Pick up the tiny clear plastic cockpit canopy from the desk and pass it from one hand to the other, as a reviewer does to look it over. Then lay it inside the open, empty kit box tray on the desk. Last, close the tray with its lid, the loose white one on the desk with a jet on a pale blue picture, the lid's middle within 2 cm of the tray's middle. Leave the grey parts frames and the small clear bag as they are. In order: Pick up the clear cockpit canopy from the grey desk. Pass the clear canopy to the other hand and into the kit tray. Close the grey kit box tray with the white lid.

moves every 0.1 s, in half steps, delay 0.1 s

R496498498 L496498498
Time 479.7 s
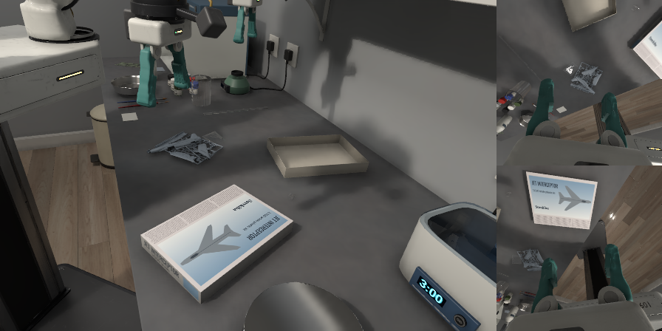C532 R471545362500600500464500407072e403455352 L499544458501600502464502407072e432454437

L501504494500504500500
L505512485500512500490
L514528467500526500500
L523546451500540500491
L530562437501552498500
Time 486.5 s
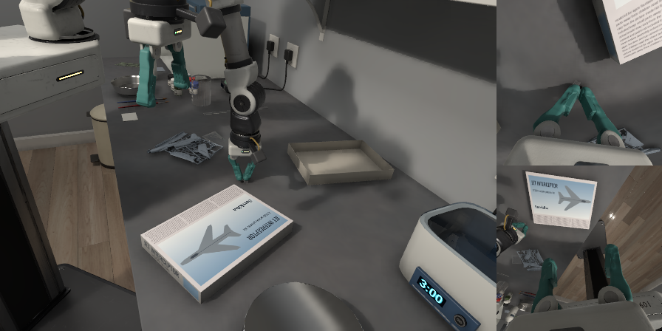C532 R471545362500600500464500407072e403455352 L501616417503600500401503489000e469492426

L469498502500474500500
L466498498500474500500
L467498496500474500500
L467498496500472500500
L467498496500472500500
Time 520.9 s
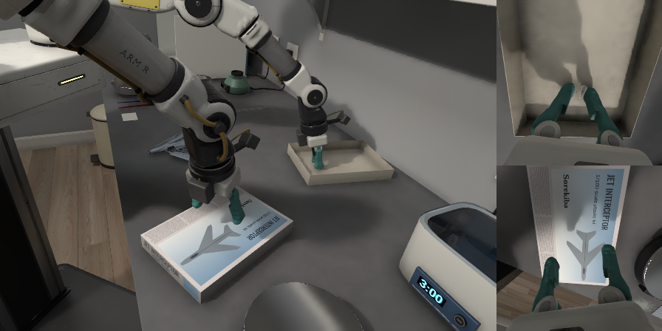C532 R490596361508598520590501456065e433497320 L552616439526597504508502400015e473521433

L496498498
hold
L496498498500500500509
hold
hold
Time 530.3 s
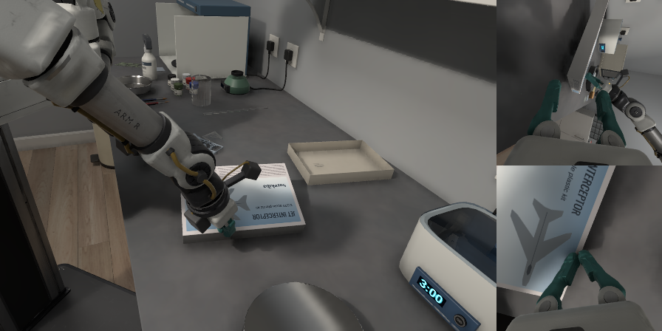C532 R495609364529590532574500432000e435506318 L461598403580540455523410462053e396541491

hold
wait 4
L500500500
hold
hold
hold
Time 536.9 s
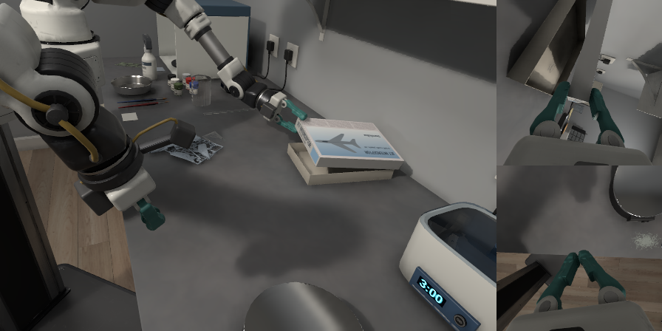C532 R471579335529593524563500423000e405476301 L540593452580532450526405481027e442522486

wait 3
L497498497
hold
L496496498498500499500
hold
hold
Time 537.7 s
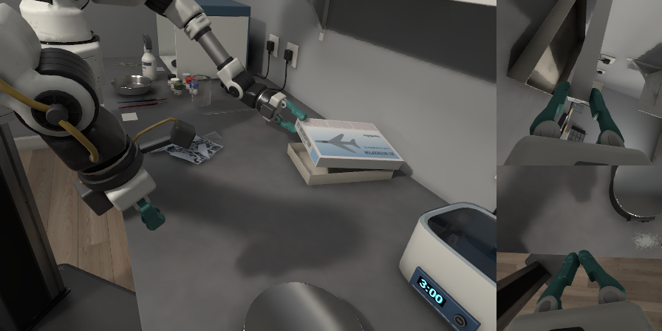C532 R471579335529593524563500423000e405476301 L539593452580532450526405482027e442522486

hold
L498502499
L498506499499500497500
L500514500497500497500
L499522502495500496500
L499526502495500496500
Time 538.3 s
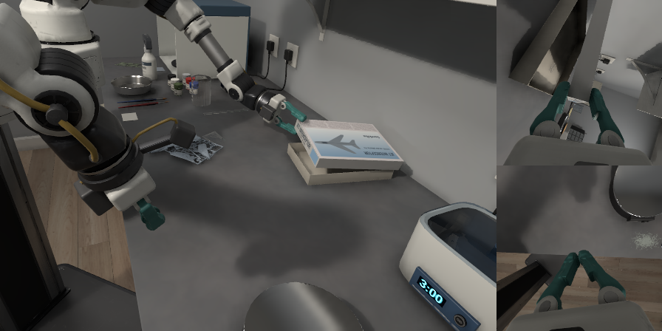C532 R471579334529593524563500423000e405476301 L540595452581530449525405482027e442524485

L497528501495498496500
L491520505497498497500
L483512508
L480502511
L480500511e485500509
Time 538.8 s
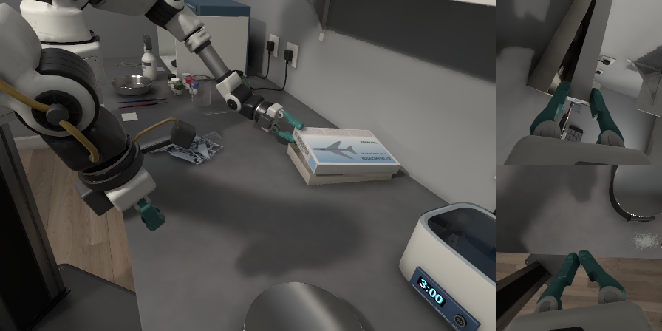C532 R471579335529593524563500423000e405476301 L539601453582527449522404486027e443529484

L485502509502500501500e491502507
L491506505e497502501
L496504500502502501500e501498498
L498500499502500501500e503502499
hold
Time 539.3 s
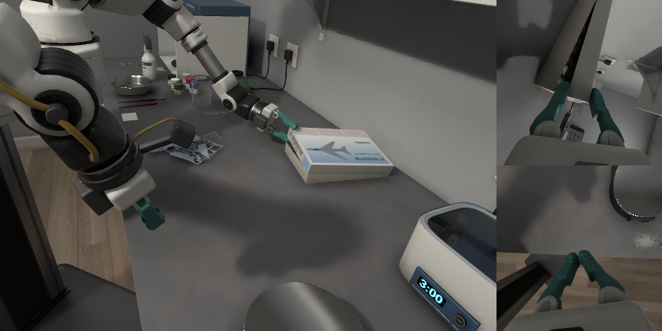C532 R471579335529593524563500423000e405476301 L536602455581528449523404485027e441529485

L498496499500500500500
hold
hold
hold
L498494499500500500515
L499492497500500500510
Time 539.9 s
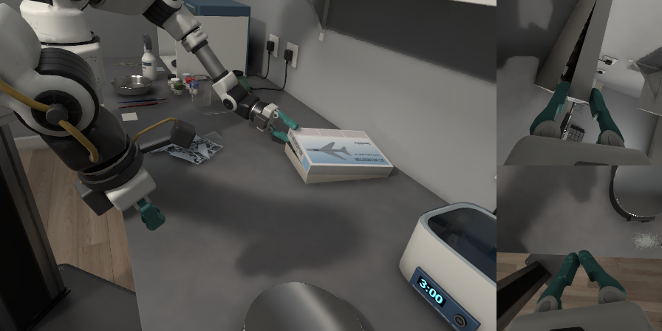C532 R471579335529593524563500423000e405476301 L536602455581528449524404484027e441529485

L499492497
L498494499
L495496502
L491496505
L485496509
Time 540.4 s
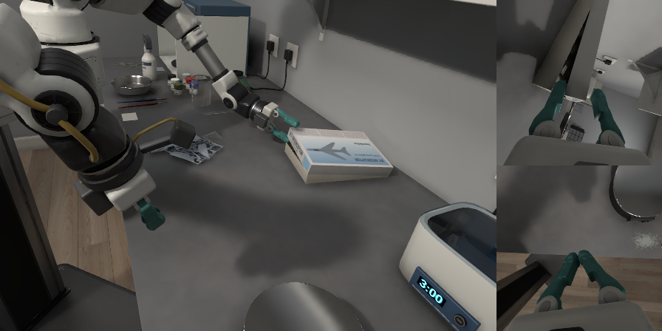C532 R471579335529593524563500423000e404476301 L536602455581528449524404484037e441529485

L477496512
L475498513
L475498513
L481496509
L487496505
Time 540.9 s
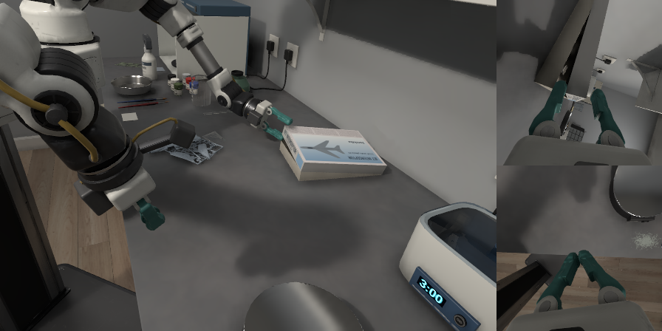C532 R471579335529593524563500423000e405476301 L531601458581528449524404484037e438527487

L493498501
hold
hold
hold
L499496497505500509504e499488502
L502494496510500517509
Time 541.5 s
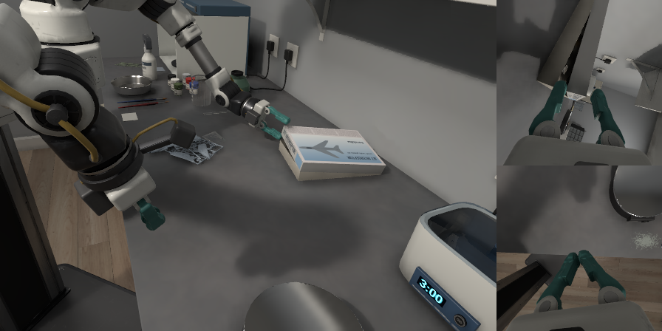C532 R471579335529593524563500423000e405476301 L530601459581529449524404484037e437526488

L503494497516500524500
L504496495519500528512
L502498494520500530500
L499500497520500530500
L495500502516500524500
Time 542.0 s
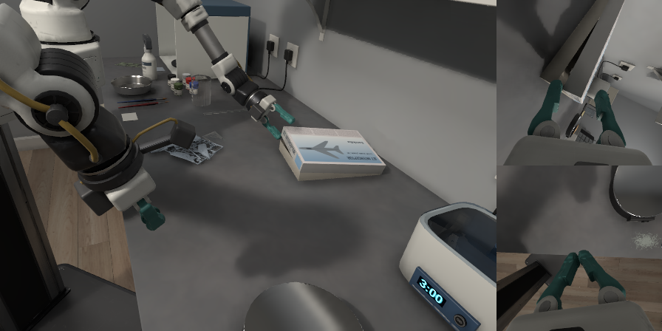C532 R471579334529593524563500423000e405476301 L531601458572552455544415472049e441516486

L491502507510500517500
L483502508505500509500
L479500508
L481498509502500501500
L486498507
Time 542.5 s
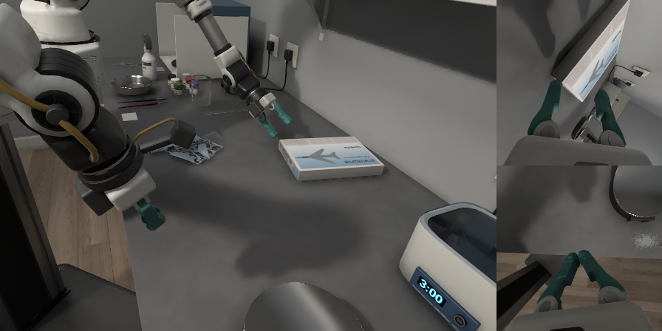C532 R471579335529593524563500423000e405476301 L528602460567562458552421467049e445508483

L492498503
hold
hold
R498498499500500500525 L493492501500500500505
R498498499500500500540 L488484503500500500508e489490506
R498498499500500500540 L481470509e482476507
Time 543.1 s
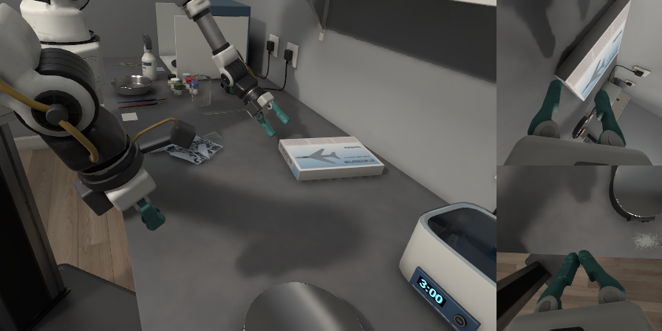C532 R471579334529593524563500423000e405476301 L527602461566562459552422466049e444507484

R496498498501500498540 L475458513500500500515e478464506
R496498498501500498540 L469448517
R496498498500500500540 L466444518500500500521
R498500499500500500532 L466446518
L471450518498502499523
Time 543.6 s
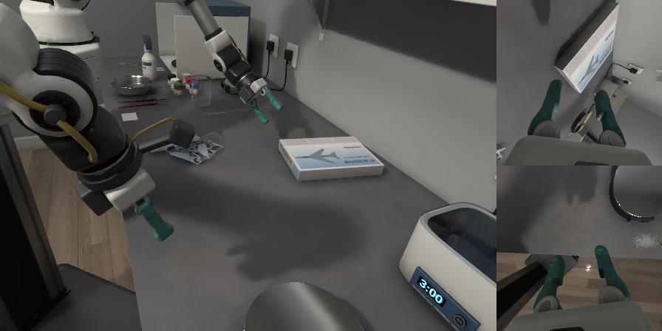C532 R471579334529593524563500423056e404476301 L521592465566563459553422466049e438498485

L477462512
L486474507
L493488501500500500500
L496494500
hold
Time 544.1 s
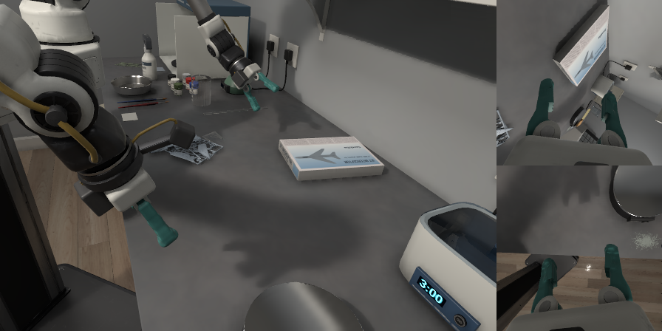C532 R471579335529593524563500423072e405476301 L516585468566562458552422466072e434490483

hold
hold
hold
hold
hold
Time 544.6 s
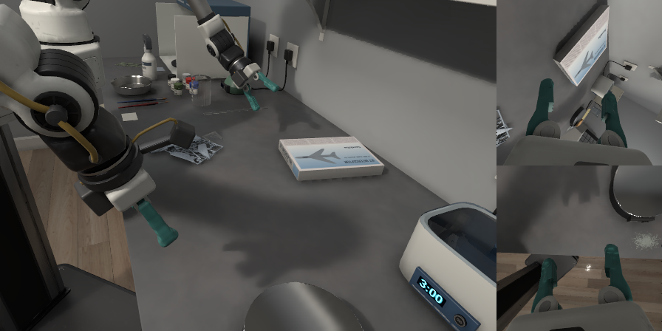C532 R471579335529593524563500423072e405476301 L516585468566562458552422466072e434490483

hold
hold
